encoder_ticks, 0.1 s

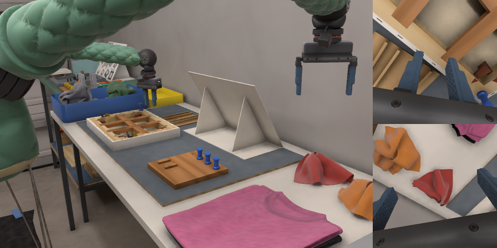R joints -34 116 26 95 110 -78 -22, 734 -624 322, 0 0 -100, -63 78 0, 110. L joints 86 50 -95 99 -94 81 -112, 810 279 120, 1 0 -100, -33 94 0, 32. Torso joints 686. Base. Camera -107 -1094 530, 60 74 -30, 76 -64 -4
1667,3370,2343,3133,3305,1166,1795,110,3025,2619,962,3171,974,2968,777,32,686,0,0,2048

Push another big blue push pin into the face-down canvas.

1666,3370,2342,3133,3304,1167,1795,110,3028,2576,956,3200,972,2971,850,32,687,0,0,2048
